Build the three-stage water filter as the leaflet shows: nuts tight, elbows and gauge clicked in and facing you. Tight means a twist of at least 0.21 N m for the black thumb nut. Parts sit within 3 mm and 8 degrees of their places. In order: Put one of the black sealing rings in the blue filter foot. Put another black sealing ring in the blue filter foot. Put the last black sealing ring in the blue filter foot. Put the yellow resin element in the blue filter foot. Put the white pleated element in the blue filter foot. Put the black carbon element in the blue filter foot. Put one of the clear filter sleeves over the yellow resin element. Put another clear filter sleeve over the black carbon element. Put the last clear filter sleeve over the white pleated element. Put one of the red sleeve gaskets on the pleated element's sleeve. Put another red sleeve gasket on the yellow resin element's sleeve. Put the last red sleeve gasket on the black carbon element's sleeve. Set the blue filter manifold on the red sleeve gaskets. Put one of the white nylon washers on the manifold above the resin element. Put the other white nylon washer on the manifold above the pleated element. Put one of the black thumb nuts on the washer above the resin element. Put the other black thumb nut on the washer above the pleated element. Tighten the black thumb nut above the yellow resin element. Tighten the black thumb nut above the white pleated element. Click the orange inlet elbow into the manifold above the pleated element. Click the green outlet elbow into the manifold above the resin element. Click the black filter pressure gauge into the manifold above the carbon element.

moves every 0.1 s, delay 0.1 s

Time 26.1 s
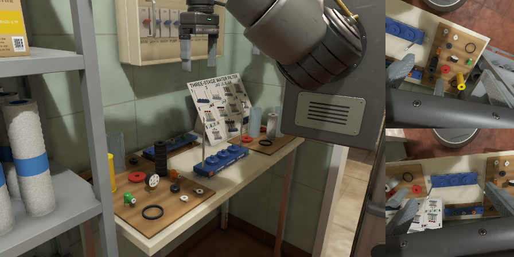C520 R555519474500600500444500417110e588441529 L503525429500600500445500417110e476447373

hold
B496500504
B485500514
B471499529
B458498543
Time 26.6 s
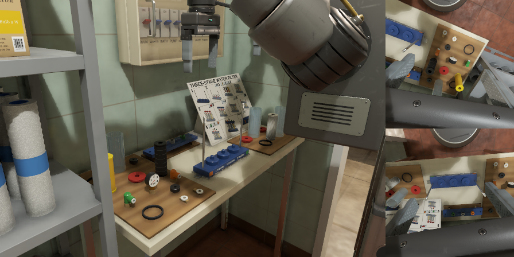C520 R556520470500600499448500415110e588441525 L506526423501600499448500415110e482447365

L505497493 B448498552
R503498495 B440497557
B436497562
B439497561
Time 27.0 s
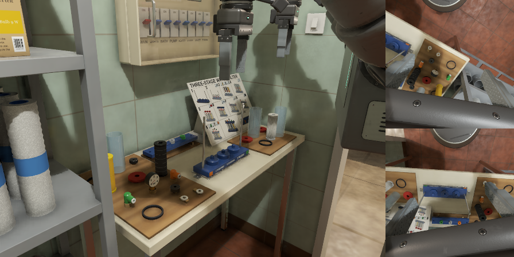C520 R568519449500600500462500407110e589441510 L527525394500600500463500407110e511447334

B443497556
B451498548
B462498536
R499501502 L498501502 B477499522
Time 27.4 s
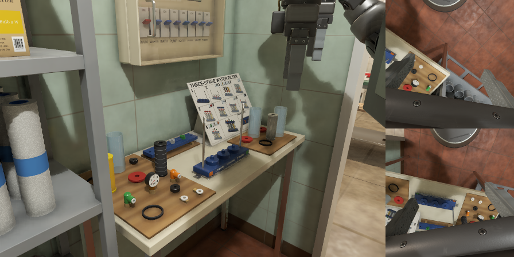C520 R581519434500600500476500403110e593440498 L548525374500600500476500403110e541447312

B491500506
L495502504 B499500491
B500500479
R499500502 B499500467
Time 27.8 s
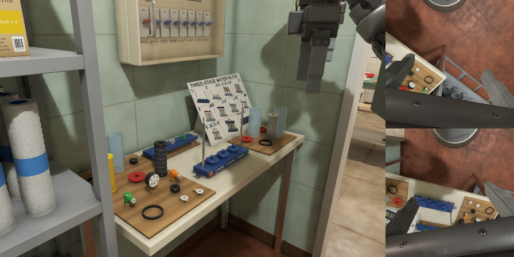C520 R583519435500600500475500403110e596441498 L549526376500600500475500403110e542447313

B497500455
L504498500 B496500444
R502500501 B496500436
B496500429
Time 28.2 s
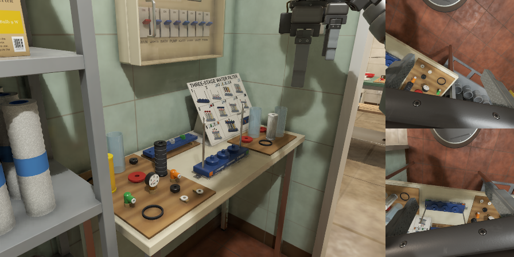C520 R594519443500600500460500408110e616441504 L551525390500600500461500408110e533447330

R499501502 L498501502 B496500424
B495500420
B495500421
B495500421
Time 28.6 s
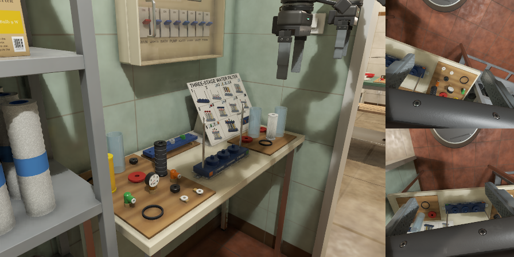C520 R609519454500600500441500419110e645441507 L555525411500600500441500419110e526447356

B495500424
B496500430
B496500440
B497500448
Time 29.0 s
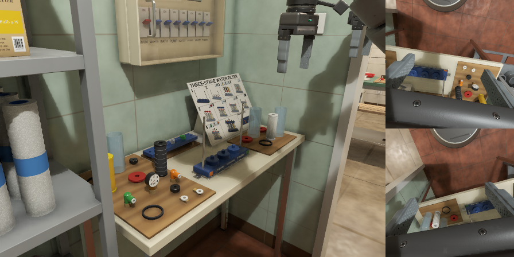C520 R625519459500600500426500433110e671441504 L564525428500600500426500433110e524447380

B497500459
R499499499 B498500472
L499500499 B499500484
R498500499 L499500498
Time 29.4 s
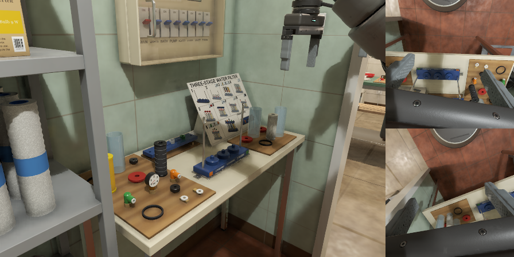C520 R633519460500600500420500440110e682441501 L569525435500600500420500440110e524447391

hold
hold
hold
hold
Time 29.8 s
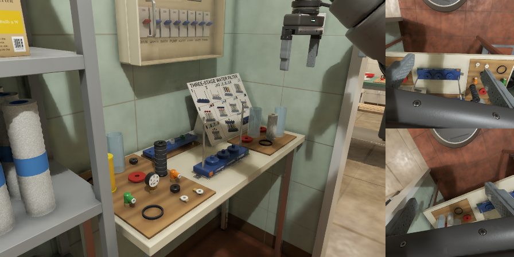C520 R632519460500600500420500440110e682441501 L569525435500600500420500440110e524447391

hold
hold
L499500500
hold
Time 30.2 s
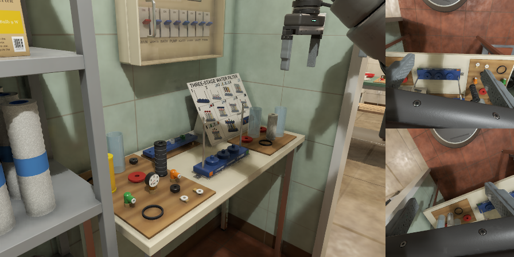C520 R632519460500600500420500440110e682441501 L569525435500600500420500440110e524447391

hold
L492507498500497500500e497500494
L483515495500493500500e492502488
L471525492500488500500e483511486
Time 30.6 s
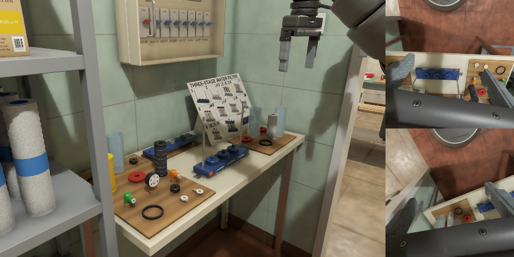C520 R633519460500600500420500440110e682441501 L566528434500600500423500437110e523447389

L463531489500485500500e476521485
L459535488500483500500e476522482
L460534489500483500466e480518481
L461534489500483500500e480520482
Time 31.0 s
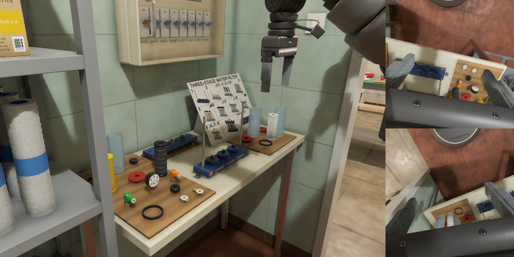C520 R632519460500600500420500440110e682441501 L550542430501600500439500421110e514455382

L462533489500484501500
L460534489500484501500
L459535489500483501500
L459535488501483500500
